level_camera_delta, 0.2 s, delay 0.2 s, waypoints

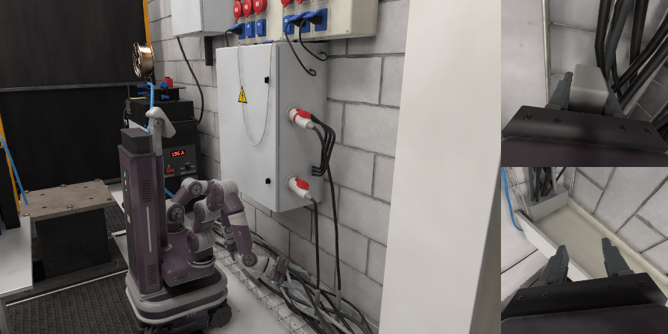R 182 823 1233, 91 42 -6, 35 -64 69, 56. L -110 1176 2033, 22 97 13, 84 -25 49, 40. Camera 1271, -1 28 96, 100 2 0

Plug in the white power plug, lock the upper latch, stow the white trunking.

R500500500500500500500 L510489486500498499490
